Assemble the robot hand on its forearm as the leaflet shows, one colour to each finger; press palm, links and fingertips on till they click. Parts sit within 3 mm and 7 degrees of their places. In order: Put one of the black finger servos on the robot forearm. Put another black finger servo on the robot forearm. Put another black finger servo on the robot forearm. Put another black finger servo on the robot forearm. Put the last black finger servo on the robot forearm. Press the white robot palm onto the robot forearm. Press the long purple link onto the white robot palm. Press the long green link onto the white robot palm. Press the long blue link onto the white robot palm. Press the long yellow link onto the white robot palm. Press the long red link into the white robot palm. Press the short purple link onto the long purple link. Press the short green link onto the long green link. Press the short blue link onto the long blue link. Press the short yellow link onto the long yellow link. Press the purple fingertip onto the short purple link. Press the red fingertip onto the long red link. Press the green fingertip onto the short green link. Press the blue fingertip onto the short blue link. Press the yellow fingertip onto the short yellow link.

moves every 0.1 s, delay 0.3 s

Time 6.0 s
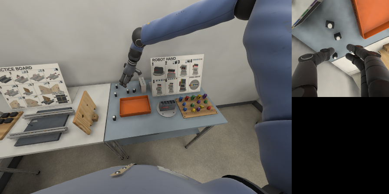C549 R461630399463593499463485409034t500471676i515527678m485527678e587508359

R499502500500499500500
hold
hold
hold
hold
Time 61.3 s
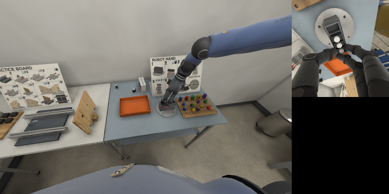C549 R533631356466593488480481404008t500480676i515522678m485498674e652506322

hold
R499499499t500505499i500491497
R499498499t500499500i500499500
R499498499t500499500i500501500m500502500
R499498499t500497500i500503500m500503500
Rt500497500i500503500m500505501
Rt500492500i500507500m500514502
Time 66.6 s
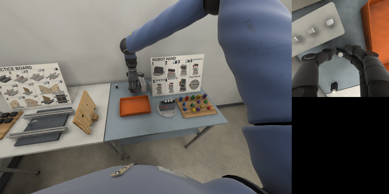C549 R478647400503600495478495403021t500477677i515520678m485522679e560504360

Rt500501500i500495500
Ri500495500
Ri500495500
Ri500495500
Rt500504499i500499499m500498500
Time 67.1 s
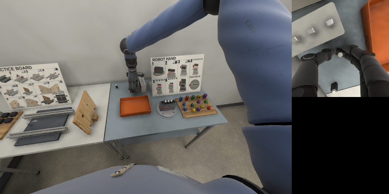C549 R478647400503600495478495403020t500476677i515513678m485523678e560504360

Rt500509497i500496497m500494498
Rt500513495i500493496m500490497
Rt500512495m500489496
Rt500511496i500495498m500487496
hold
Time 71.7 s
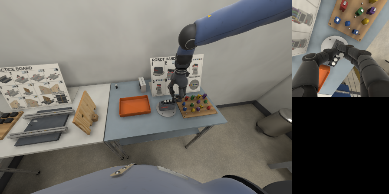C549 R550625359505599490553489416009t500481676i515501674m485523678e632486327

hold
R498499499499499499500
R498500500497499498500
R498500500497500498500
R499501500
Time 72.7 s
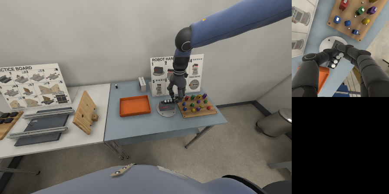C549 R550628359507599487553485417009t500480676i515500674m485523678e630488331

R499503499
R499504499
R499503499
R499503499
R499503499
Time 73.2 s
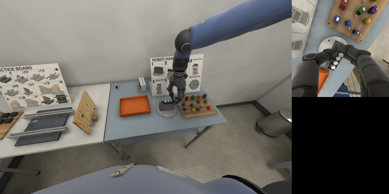C549 R550630359507599487553485417009t500480676i515500674m485522677e629490331

R499503499
hold
hold
R499499499t500506498m500488496
Rt500502500m500496499
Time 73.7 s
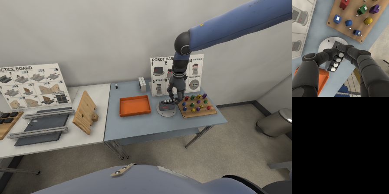C549 R550632359507599487553485416009t500480675i515500674m485523678e630491333

R499498499t500499500i500501500m500501500
Rt500498500i500502500m500502500
Rt500497500i500504501m500503500
Rt500496500i500505501m500504500
Rt500491501i500519503m500507500
Ri500521503m500505500
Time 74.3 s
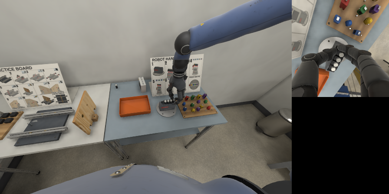C549 R550631359507599487553485416013t500478676i515502674m485526678e630491332

Rt500497501i500519503m500501500
R499497500m500496500
R499490500i500505501m500496500
R497483500500501500500
R492480501500506500500
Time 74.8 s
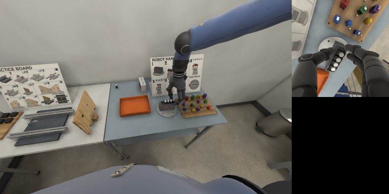C549 R550631359507599487553485417034t500470677i515523678m485531678e629491332

R486481504500512500500i500501500e496493498
R482486506501515500500
R480490507501517500500
R480493507500518500500
R480495507500519500500
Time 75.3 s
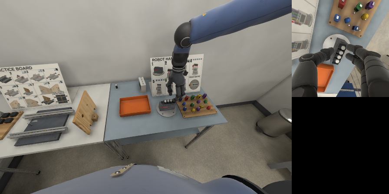C549 R546623361505599486542485410033t500471677i515527678m485527678e629487330

R479496507501518500500
R478495507501518500500e491504508
R477496508501518499500
R475497508501518500500
R474498509501518500500
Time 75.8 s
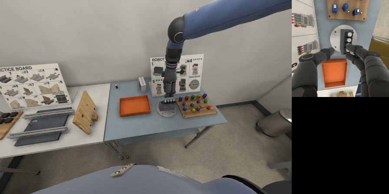C549 R535620365501599487509487401033t500471677i515527678m485527678e625489334

R474499510501518500500
R473499510500518500500
R473499510500518500500e484507512
R471499511501518499500
R470500511501518499500
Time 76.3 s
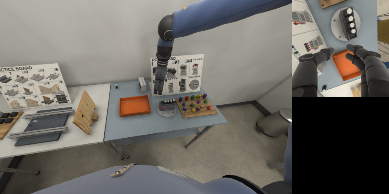C549 R521620371497599488474488404033t500471677i515527678m485527678e617492340

R469501511501518500500
R470500512501518500500
R470501512501518500500e479509512
R468502512501518500500
R468501513501518499500
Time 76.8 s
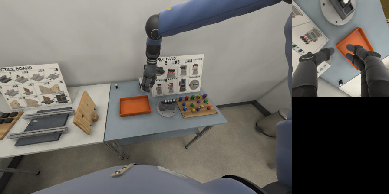C549 R504620378494599491440489421033t500471677i515527678m485527678e604497349

R468502513500518499500
R468503513500518500500
R469503513501518500500e475510510
R469503512501518499500
R469502512501518499500
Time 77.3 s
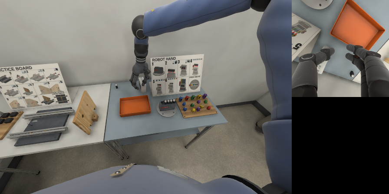C549 R487622386493599493416490447033t500471677i515527678m485527678e590502356

R470503513501518499500
R470504513500518500500
R470504512500518500500
R471504512501518499500e472511507
R472504512501518499500e471510506
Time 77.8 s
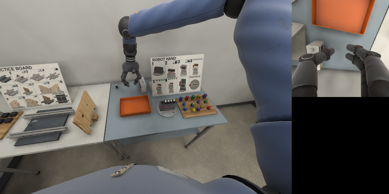C549 R470624393492600496403492479033t500471677i515527678m485527678e575508361

R472504512500518499500e474512505
R474504511500518500500e474514505
R475505511500518499500
R476505510500518499500
R477505510501518500500
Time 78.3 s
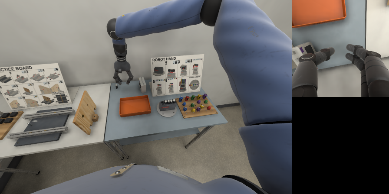C549 R457626400493600498401493511033t500471677i515527678m485527678e563512363

R479505509501518500500e477508501
R480505508500518499500e473498497
R480504509500518499500e474500497
R480506509500518500500
R481508508500517500500
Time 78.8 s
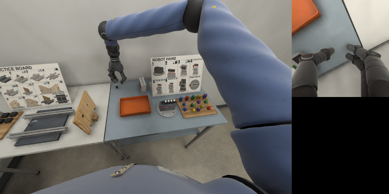C549 R444630406494600499411495544033t500471677i515527678m485527678e549518364

R483509508500516500500
R486509506500513500500
R491509503500508500500
R496505501501504500500
hold
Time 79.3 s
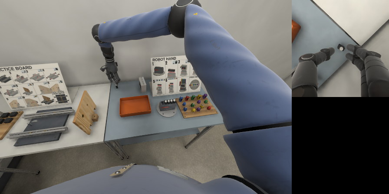C549 R435634411494600500430496571033t500471677i515527678m485527678e536523364

hold
hold
hold
hold
R501499499
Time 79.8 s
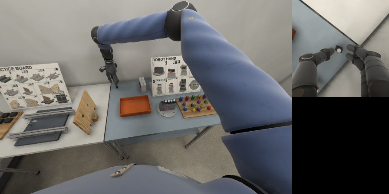C549 R433636412494600501434495575033t500471677i515527678m485527678e533526364

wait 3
R501505500
R503511500500501500500
R503515500
R502516499e499511502
R501514499e498508501
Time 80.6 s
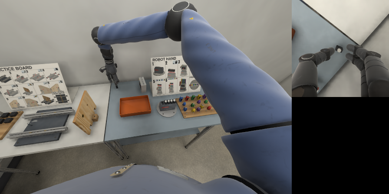C549 R433638412494600501433495575033t500471677i515527678m485527678e534526364

R500510499
R500506499
R500503499
R500501499
hold
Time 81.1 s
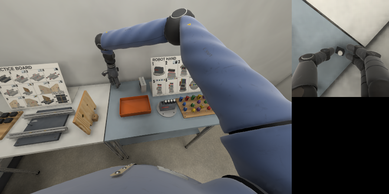C549 R434646412494600501434496575033t500471677i515527678m485527678e534531365

Rt500505500i500496500m500496500
Rt500506500i500495500m500495500
Rt500506500i500495500m500495500
Rt500506500i500495500m500495500
Rt500501500i500495500m500499500
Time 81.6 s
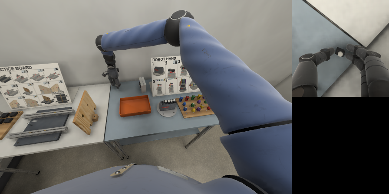C549 R434647412494600501434495575029t500474677i515525678m485526678e534532365

Ri500495500
Ri500495500
Ri500495500
Ri500495500
Ri500495500
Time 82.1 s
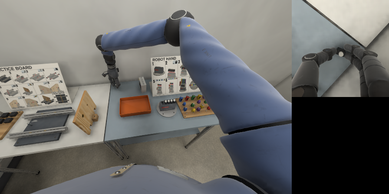C549 R434647412494600501434495575021t500477677i515519678m485523679e534532365

Ri500495500
Ri500495500
Rt500504499i500499499m500497499
Rt500509497i500496498m500493498
Rt500514495i500493496m500490497
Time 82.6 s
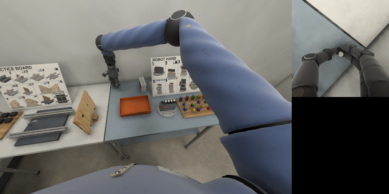C549 R434647412494600501434495575018t500477677i515511678m485523678e534532365

Rt500514494i500492496m500488496
Rt500512495m500486495
Rt500511496i500497499
Rm500484495
hold
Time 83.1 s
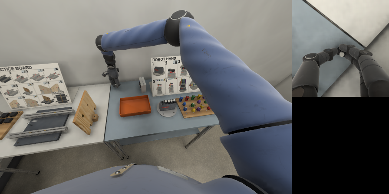C549 R434647412494600501434495575010t500481676i515504675m485524679e534532365

hold
R500496499
R500491499
R500486499
R500482499
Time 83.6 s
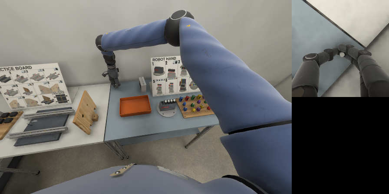C549 R434647412494600501434495575009t500482676i515502674m485524679e534532365

R500480499
R499481499
R499487499
R500491499
hold
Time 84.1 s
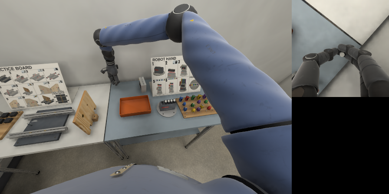C549 R434638412494600501434495575009t500482676i515502674m485524679e535526365

hold
hold
R506496495
R514494490500501500500
R525491484501502500500e530493503
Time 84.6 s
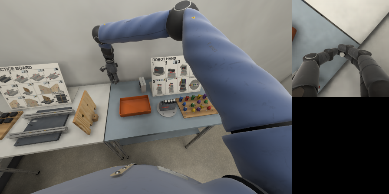C549 R434636412494600501434495575009t500482676i515502674m485524679e535525364

R534490479501502500500e542490502
R539489475501502501500e546482499
R543490472500502500500e546475495
R544489471500502500500e547479494
R544491471500502500500t500509496i500498499m500483494e548489494
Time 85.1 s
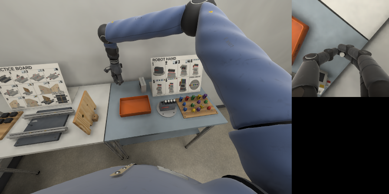C549 R449632403494600503437493577009t500482676i515502674m485524679e554519365

R543492471500502500500e547495494
R543493471499502500500e546494492
R543493472499502499500
R542493471500502499500
R542493471
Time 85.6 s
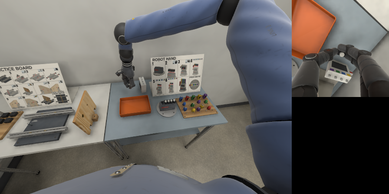C549 R471628389493600506439491579009t500481676i515501674m485524678e575512362

R543494471499501499500e545497486
R543495471500502499500e544496484
R543495471500502499500e544496482
R543496470500502499500e544498480
R543497470500502499500e544501479
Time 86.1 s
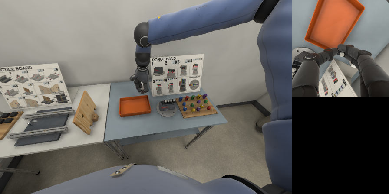C549 R497625372493599508442490581009t500481676i515501674m485524678e605508353

R542499471500502499500e543501478
R539500473500503500500e540502477
R531502477
R523503483500501499500
R514505490
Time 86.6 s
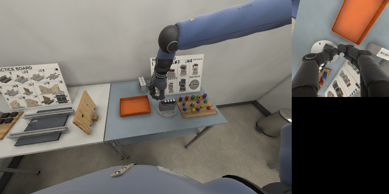C549 R521624357493599510446488583009t500481676i515501674m485524678e629507341

R506505494
R502503497
R500500499500501499500
R499498499
R499498499500500500500
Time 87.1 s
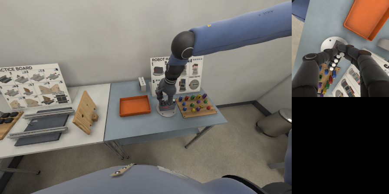C549 R528626352494599510447488584009t500481676i515501674m485524678e636509337

hold
hold
R498499500
R497500500
R498501500t500509497
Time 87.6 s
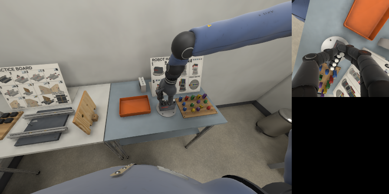C549 R529626352494599510447489584009t500481676i515501674m485524678e636509337

hold
R499501499
R499502499
R499502499
R499501499
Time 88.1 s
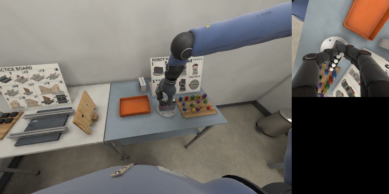C549 R528627352494599510447489584009t500481676i515501674m485523678e635510338

R499502499
R499502499
R499503499
R498503499
R498503499
